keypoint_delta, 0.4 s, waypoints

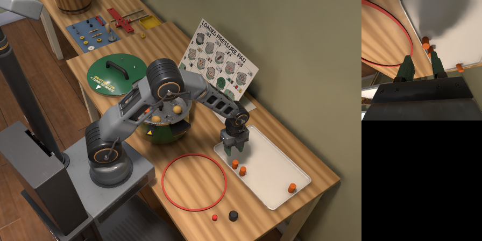R 201 1133 791, 4 99 -11, 92 0 38, 40. Base. Camera 1254, 0 77 64, 100 0 0

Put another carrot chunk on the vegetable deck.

R517545491501499500501498499 B500500500
